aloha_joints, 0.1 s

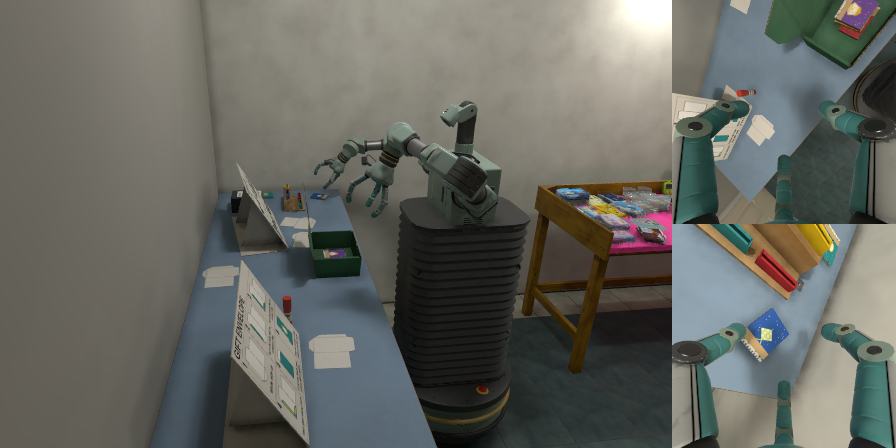R joints 115 93 -120 81 -117 55 -116, 453 -733 98, 56 -27 -78, -2 -95 31, 95, tips 0 -56 147, 48 27 147, -48 28 147. L joints 137 53 -101 125 -111 106 -84, 430 239 331, 45 0 -90, -45 -86 -23, 88, tips 0 52 147, 45 -26 147, -45 -26 146. Torso joints 256. Base. Camera 710 1680 896, -12 -91 -40, -99 13 0
[2.388, 0.928, -1.766, 2.176, -1.933, 1.850, -1.461, 0.62, 0.000, 0.052, 0.147, 0.045, -0.026, 0.147, -0.045, -0.026, 0.146, 2.008, 1.621, -2.100, 1.409, -2.035, 0.961, -2.019, 0.67, 0.000, -0.056, 0.147, 0.048, 0.027, 0.147, -0.048, 0.028, 0.147, 0.256, 0.000, 0.000, 0.000]

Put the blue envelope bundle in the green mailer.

[2.388, 0.928, -1.766, 2.176, -1.933, 1.850, -1.461, 0.62, 0.000, 0.053, 0.147, 0.045, -0.027, 0.147, -0.046, -0.026, 0.147, 1.898, 1.497, -2.178, 1.254, -1.848, 0.821, -2.009, 0.67, 0.000, -0.056, 0.147, 0.048, 0.028, 0.147, -0.048, 0.028, 0.147, 0.256, 0.000, 0.000, -0.001]
